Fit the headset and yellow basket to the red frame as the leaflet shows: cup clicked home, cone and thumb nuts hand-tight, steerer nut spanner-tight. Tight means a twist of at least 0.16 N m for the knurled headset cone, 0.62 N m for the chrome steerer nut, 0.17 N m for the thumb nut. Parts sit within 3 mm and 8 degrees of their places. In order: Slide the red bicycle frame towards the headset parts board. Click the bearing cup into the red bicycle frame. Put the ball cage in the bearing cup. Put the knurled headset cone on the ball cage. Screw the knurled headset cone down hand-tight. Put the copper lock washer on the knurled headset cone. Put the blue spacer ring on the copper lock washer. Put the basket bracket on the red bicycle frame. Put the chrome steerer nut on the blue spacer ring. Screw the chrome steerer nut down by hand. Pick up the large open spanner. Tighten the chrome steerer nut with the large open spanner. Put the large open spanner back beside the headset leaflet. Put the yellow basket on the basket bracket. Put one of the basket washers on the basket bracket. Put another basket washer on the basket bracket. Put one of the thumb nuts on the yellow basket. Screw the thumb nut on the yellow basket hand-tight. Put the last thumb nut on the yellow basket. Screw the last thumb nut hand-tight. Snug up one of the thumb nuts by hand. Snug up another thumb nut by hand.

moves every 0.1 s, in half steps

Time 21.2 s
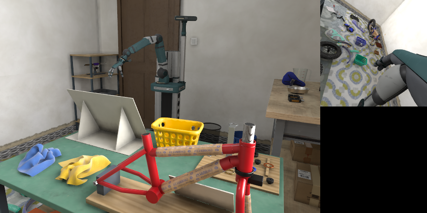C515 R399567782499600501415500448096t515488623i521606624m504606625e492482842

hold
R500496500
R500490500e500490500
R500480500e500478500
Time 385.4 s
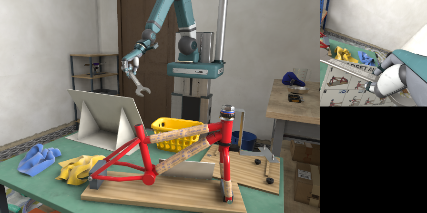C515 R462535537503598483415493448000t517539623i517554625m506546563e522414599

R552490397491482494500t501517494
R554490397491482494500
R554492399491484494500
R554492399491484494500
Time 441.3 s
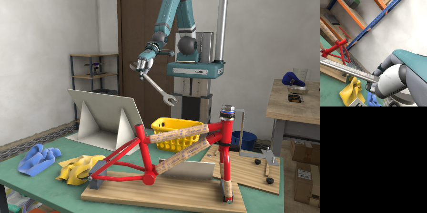C515 R476532508478595480458472413000t514539623i517549623m507546561e522417588

R451512588522502510500
R451510588522502510500
R451512588522502510500
R449512588522502508500
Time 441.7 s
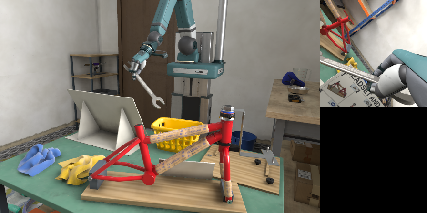C515 R466535527470595496459483410000t514539623i517549623m507546561e521415594

R451518588522504506500
R453524586520504506500
R458534580517504505500
R462542573513506505500
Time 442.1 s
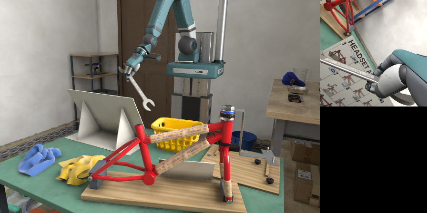C515 R456541545465593510457493410000t514539623i517550623m507546561e517416596

R465550567511506506500
R470556561509506504500
R474558559507506505500
R475560556505506505500
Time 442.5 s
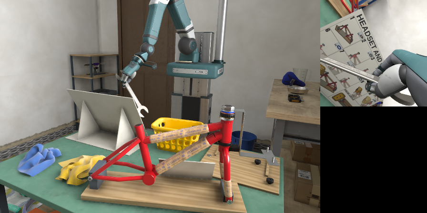C515 R449552558461591518453497412000t515539623i517550623m507546561e506421592

R478560552505506505500
R481560545503506504500
R487558533503504504500
R492552522500504502500
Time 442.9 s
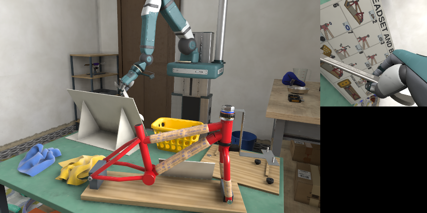C515 R445565567459588523449498414000t515539623i517550623m507546561e491430589

R498546511
R499538504498502500500
R502522502
hold
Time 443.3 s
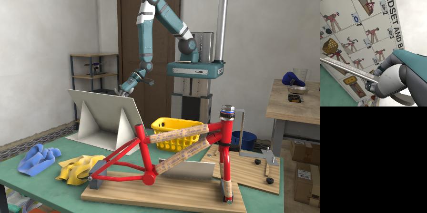C515 R444573569458588523448497415000t515539623i517550623m507546561e483438586

hold
hold
R502498498
hold
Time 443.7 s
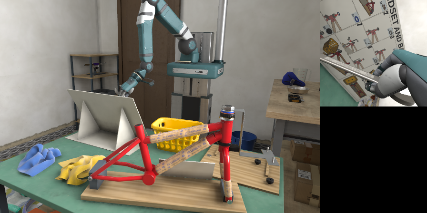C515 R444573569458588523448497415000t515539623i517550623m507546561e483438586

R501498496
R501498494
hold
hold
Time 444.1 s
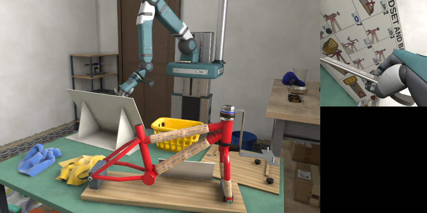C515 R444573569458588523448497415000t515539623i517550623m507546561e483438586

hold
R505508503t504518493i503484492
R504518511498502500500t504516495i503486494
R505524515498504500500t503514495i502487494
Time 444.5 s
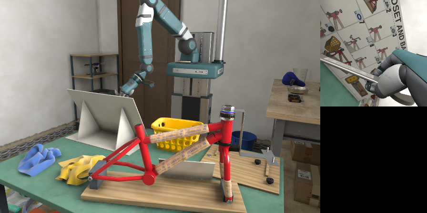C515 R444576571458588523447497415000t515539623i517550623m507546561e481440585

R503524516500504498500t503513496i502488495
R497524517500504498500t503512496i502488495
R488524519498506500500i498488494
R478526523498508502500i501489495
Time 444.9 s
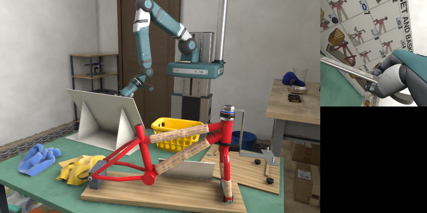C515 R443582575458587525443496418000t515538623i517550623m506545562e476446586

R477528525500508502500t502511497
R475530526501506504500i502490496
R477534527501506504500
R477536527501508504500
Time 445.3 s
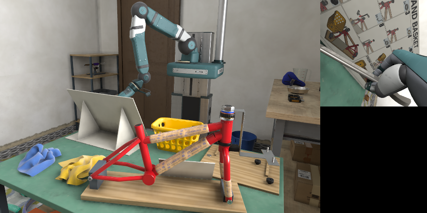C515 R438589580457586528439496421000t515539623i518550623m506545563e469454588

R479536527501506504500t502510497
R483536526501506504500
R485538526501506504500
R487540525501506504500
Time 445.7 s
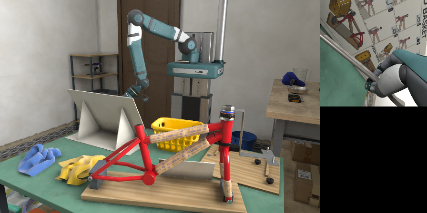C515 R434597586456585530436494423000t515539623i518550623m506545563e463463591

R489540525501504504500
R490540522501504504500
R494540520501504504500
R495536517
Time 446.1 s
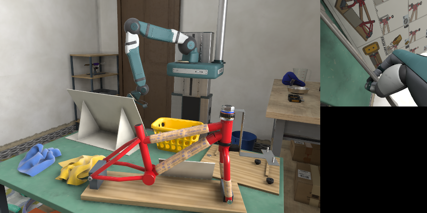C515 R432606590455583532434493425000t515539623i518550623m506545563e459474593

R497530515500502502500
R498526511500502502500t501510497
R498524509500500502500
R497524507501500504500
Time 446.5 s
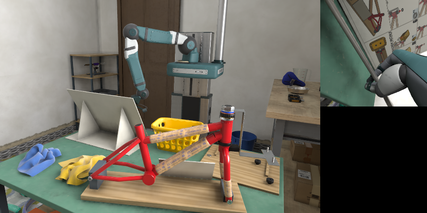C515 R431612592454582533433492426000t515539624i518549623m506545563e457481594

R497524505
R497524505500500502500
R499522504
R500514502
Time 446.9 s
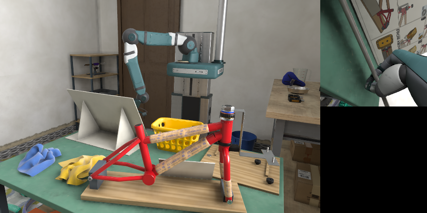C515 R430617593453581533433491426000t515539624i518549623m506545563e456487595

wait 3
R500498502
hold
R499498504502500502500
hold
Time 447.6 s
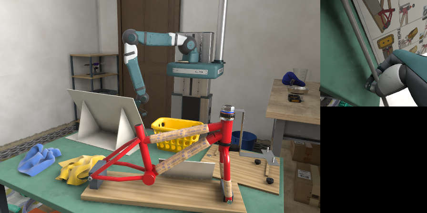C515 R430617593452581534433491426000t515539624i518550623m506545563e456488595

hold
hold
Rt501508498i501492497
Rt500503499i500497499
Rt500499500i500501500
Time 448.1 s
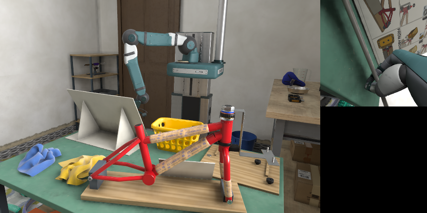C515 R430617593452581534434491426000t515538624i518550624m506545563e456488595

Rt500498500i500502500
hold
hold
Rt500500499i500500499
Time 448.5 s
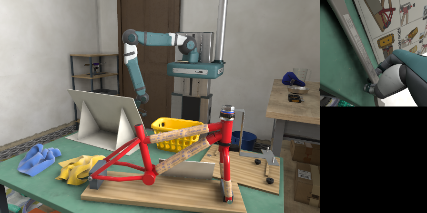C515 R430617593452581534434491426000t516534625i518554624m506545563e456488595

hold
R500496500t499500499i500501499
hold
Rt499500499i499503500m500500502
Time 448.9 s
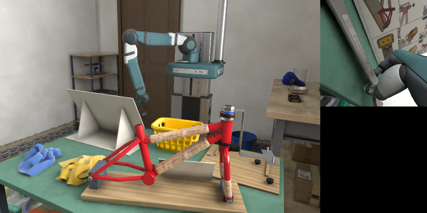C515 R430617593452581534433492426003t515532624i518556624m506545563e456488595

Rt499499500i498506501
Rt499496500i497509501m500499507
Rt499496500i497509501m500499504
Rt499495499i498509500m500499507
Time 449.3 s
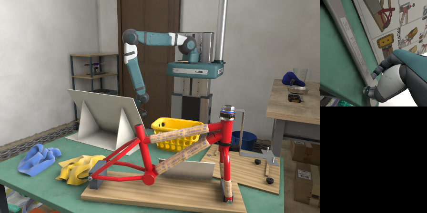C515 R430617593452581534433491426013t515528624i515566625m506544568e456488595

Rt500496499i499506500m500500505
R502498500t500496500i500503500m500500505
hold
Rt501496501i501502500
hold
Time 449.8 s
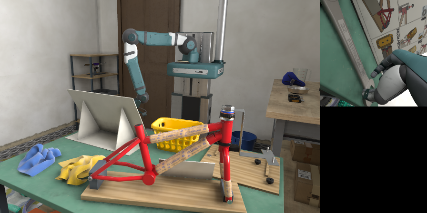C515 R430617593452581534434491426020t515523624i515571625m507544574e456487595

Rt500495500i500504500
Rt500497500
hold
hold
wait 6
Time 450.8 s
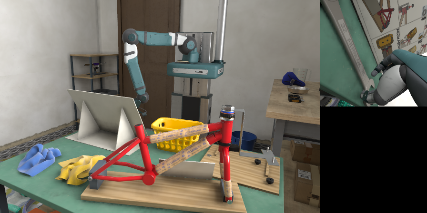C515 R430617593452581534433491426026t515519624i515575625m507544574e456487595

R500476500
R500452500
R502432498500500500500
R506426491498498500500
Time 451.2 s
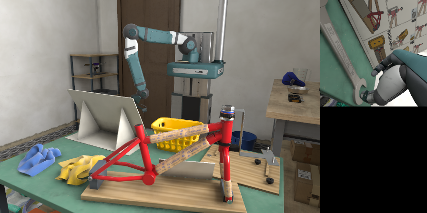C515 R431608593452581534434491426026t515519624i515575625m507544574e457479595

R522430471498494498500
R541440451495488497500t500499500
R555448433493484495500
R564456423493482495500i500501500
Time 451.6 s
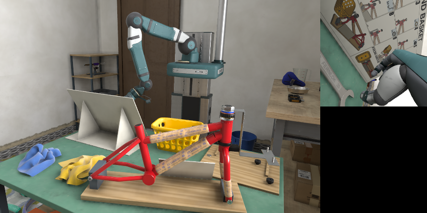C515 R438595584451583528439490421026t515518624i515575625m507544574e463465589

R567462419493478495500
R568464416493478495500
R568462414492476493500
R568462414494476493500t500499500
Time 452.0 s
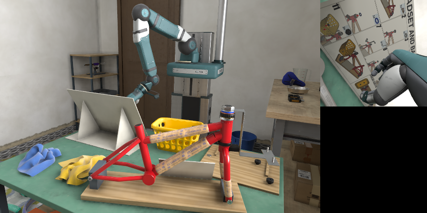C515 R452587566451586516452488413027t515518624i515576625m506544574e473457576

R570462414494476493500
R570464416494476491500
R570464414494476491500
R570462414494476491500i500501500
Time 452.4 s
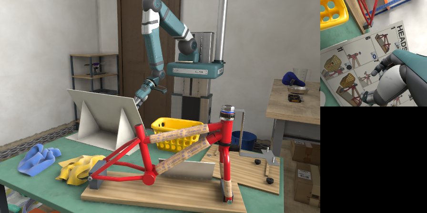C515 R466579549454589504467487407028t515517624i515576625m506544574e488447567

R569462412494476493500
R569462412494476493500t500499500
R569462412496478491500
R570462414498478490500i500501500
